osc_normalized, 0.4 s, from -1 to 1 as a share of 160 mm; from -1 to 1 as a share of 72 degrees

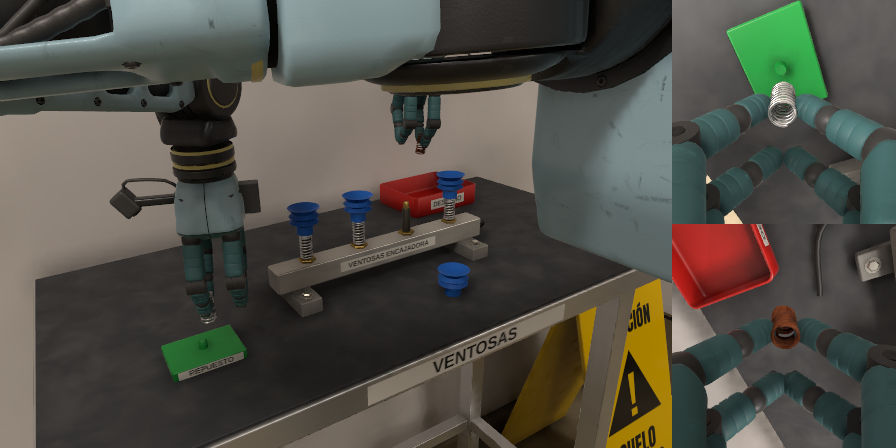R 577 -117 159, 17 1 -99, -93 34 -16, 10, tips 19 -12 130, 19 14 131, -19 6 127, -19 -6 127. L 387 270 72, 1 0 -100, 94 -34 1, 11, tips 19 13 131, 19 -14 131, -19 -8 128, -19 8 128. Base. Camera -96 381 333, 83 -43 -36, -48 -88 -5

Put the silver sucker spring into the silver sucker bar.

[0.356, -0.372, -0.036, -0.002, -0.069, -0.005, 1.00, 0.000, 0.000, 0.000, 0.000, 0.000, 0.000, 0.000, 0.000, 0.000, 0.000, 0.000, 0.000, -0.020, -0.502, 0.249, 0.000, 0.000, 0.000, 1.00, 0.000, -0.015, -0.001, 0.000, 0.027, -0.010, 0.000, 0.021, -0.002, 0.000, -0.021, -0.002, 0.000, 0.000, 0.000]
